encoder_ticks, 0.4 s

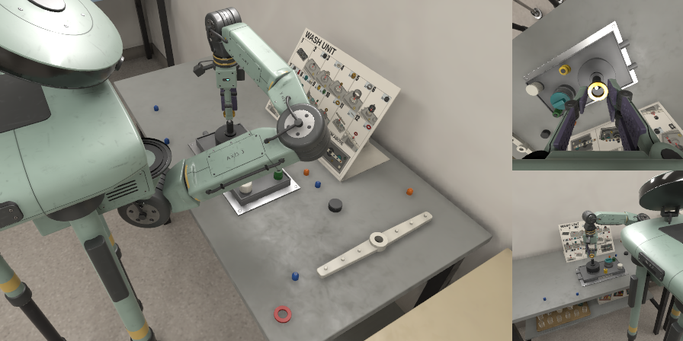R joints 30 111 -65 116 -60 101 -57, 534 215 169, 1 0 -100, 47 88 1, 32. Torso joints 616. Base. Camera 134 -634 824, 36 63 -69, 87 -50 0
2386,3307,1311,3373,1363,3201,1397,32,616,0,0,2048

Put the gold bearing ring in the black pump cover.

2389,3294,1294,3391,1350,3188,1401,25,616,0,0,2048
